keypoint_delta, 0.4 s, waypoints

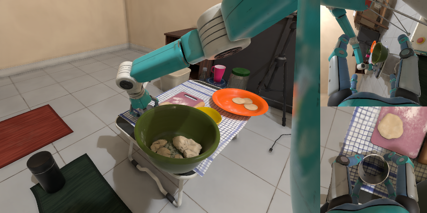R -57 400 557, 20 90 39, 37 30 -88, 61, tips 0 -37 123, 37 0 123, 0 38 123, -38 0 123. L -240 145 20, 88 18 44, 36 37 -86, 126, tips 0 73 123, 73 0 123, 0 -73 123, -73 0 123. Head -46 34. Camera 697, 0 56 83, 100 0 0

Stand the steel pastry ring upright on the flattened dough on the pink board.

R518465517506504488495495514t500504499i494500499m500493499r506500499 L500500500500501500500500500 E500500
